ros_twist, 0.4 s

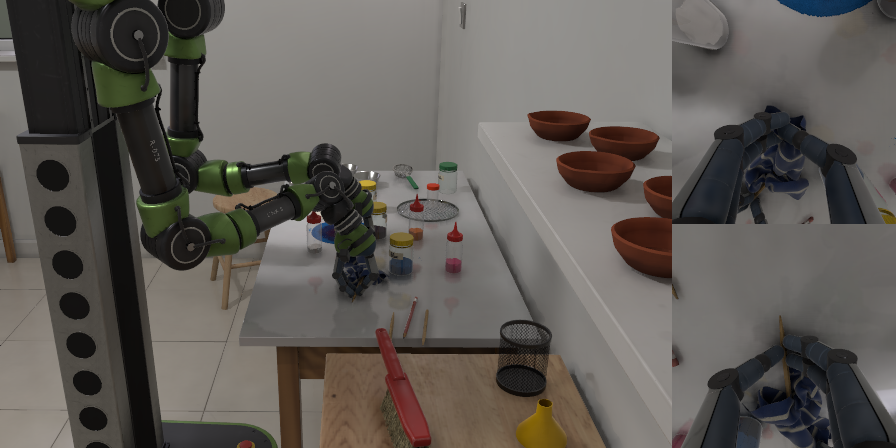R 444 46 16, 1 0 -100, -99 17 -1, 0, tips 0 -8 144, 12 8 145, -12 9 145. L 435 221 33, 0 0 -100, 95 30 0, 0, tips 0 2 141, 12 -3 143, -12 -7 145. Base. Camera 507 -1347 728, -7 93 -37, 100 7 -1

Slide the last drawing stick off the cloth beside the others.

right_twist: {linear: {x: 0.000, y: 0.000, z: 0.000}, angular: {x: 0.00, y: 0.00, z: 0.00}}
right_gripper: {position: 0.000}
right_thumb: {thumb_x: 0.000, thumb_y: 0.000, thumb_z: 0.000}
right_index: {index_x: 0.000, index_y: 0.000, index_z: 0.000}
right_middle: {middle_x: 0.000, middle_y: 0.000, middle_z: 0.000}
left_twist: {linear: {x: 0.000, y: 0.027, z: 0.000}, angular: {x: 0.00, y: 0.00, z: 0.04}}
left_gripper: {position: 0.000}
left_thumb: {thumb_x: 0.000, thumb_y: 0.000, thumb_z: 0.000}
left_index: {index_x: 0.000, index_y: 0.000, index_z: 0.000}
left_middle: {middle_x: 0.000, middle_y: 0.000, middle_z: 0.000}
cmd_vel: {linear: {x: 0.000, y: 0.000}, angular: {z: 0.000}}
